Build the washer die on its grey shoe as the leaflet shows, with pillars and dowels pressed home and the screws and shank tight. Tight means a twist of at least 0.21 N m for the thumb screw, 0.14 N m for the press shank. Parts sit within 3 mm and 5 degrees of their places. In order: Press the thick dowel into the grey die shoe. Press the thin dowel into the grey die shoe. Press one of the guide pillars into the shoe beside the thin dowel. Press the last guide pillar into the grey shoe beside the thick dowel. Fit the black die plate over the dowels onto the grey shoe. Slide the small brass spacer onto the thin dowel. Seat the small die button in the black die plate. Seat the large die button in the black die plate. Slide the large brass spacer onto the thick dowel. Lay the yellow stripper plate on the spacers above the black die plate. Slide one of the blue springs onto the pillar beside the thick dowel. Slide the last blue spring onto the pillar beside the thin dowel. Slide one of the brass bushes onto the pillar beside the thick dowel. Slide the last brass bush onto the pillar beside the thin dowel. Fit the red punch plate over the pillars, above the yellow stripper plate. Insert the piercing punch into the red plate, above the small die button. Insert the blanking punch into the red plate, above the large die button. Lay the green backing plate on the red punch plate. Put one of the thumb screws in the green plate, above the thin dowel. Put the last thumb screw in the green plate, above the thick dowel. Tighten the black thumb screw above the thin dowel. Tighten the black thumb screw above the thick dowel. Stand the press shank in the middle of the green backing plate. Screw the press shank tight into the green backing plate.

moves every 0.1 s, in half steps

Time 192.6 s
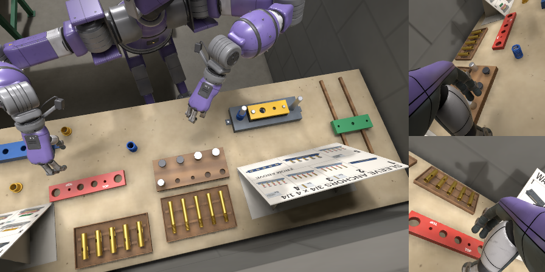C572 R402688292500600501507501400049t514514624i524579625m506579626r490540566e348669363 L507686334500600500551499586055t515488624i524418625m506418625r490460566e576645404

R410510468498516501500e489514528 L412510472e454476429
R410512468498518501500e490512522 L411510470e448474431
R412514467500518500500 L409510467e441478431
R411522470500518500500 L408516465e436486429
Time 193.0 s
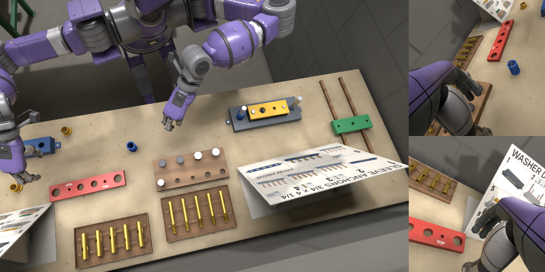C572 R383690285500600500495500400049t514514624i524579625m506579626r490540566e346672368 L488689327500600500551500586055t515488624i524418625m506418625r490460566e564641389

R413522473500516500500 L411512465e433488433
R414526475498516501500 L411510465e429490438
R412530474498516501500 L410510464e424494441
R413530473498516501500 L410510464e421498448
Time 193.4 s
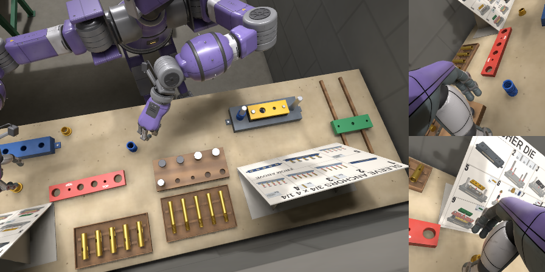C572 R363696279500600500482500402049t514514624i524579625m506579626r490540566e345673371 L467691319500600500551500586055t515488624i524418625m506418625r490460566e549639375

R418526473498516501500 L411508465e421500452
R432530476501514502500 L418516470e424506457
R450534479500510500500 L428522474e433510464
R467542485498506501500 L450536479e451516474
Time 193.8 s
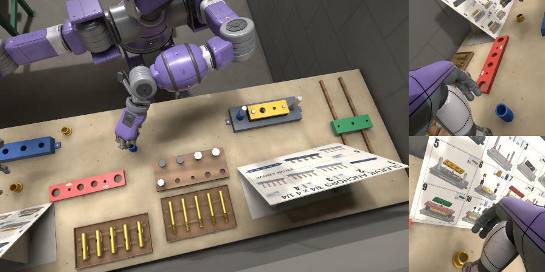C572 R350703274500600501474501403049t514514624i524579625m506579626r490540566e345672370 L451695313500600500551500586055t515488624i524418625m506418625r490460566e534640366

R478546488498504501500 L466544486
R486550492 L480554491
R492550495 L485560495e494554478
R494542499 L491560496e501568478
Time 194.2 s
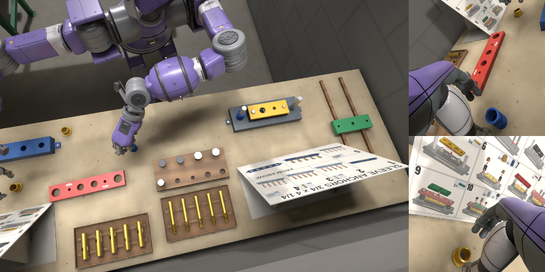C572 R347712273500600500473500404049t514514624i524579625m506579626r490540566e345673371 L447705311500600500551500586055t515488624i524418625m506418625r490460566e529646362

R497532499 L492558498e503570482
R497518499 L496548500e503562486
L497536502e505554492
L498532501e504546495
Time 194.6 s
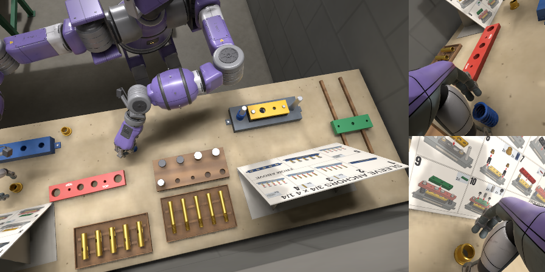C572 R346716273500600500473500404049t514514624i524579625m506579626r490540566e345673371 L446715311500600500551500586055t515488624i524418625m506418625r490460566e529660359

L500524500e502534496
L502516499e501522497
hold
hold
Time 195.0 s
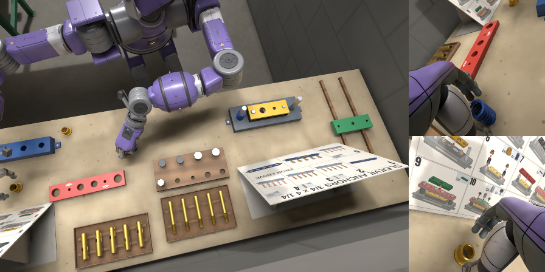C572 R346716273500600500473500404049t514514624i524579625m506579626r490540566e345674371 L446718311500600500551500586055t515488624i524418625m506418625r490460566e530664358

hold
L500502500t500497500i500503500m500503500
Lt500495500i500505500m500505500
Lt500495500i500505500m500505500
Lt500496500i500505500m500505500
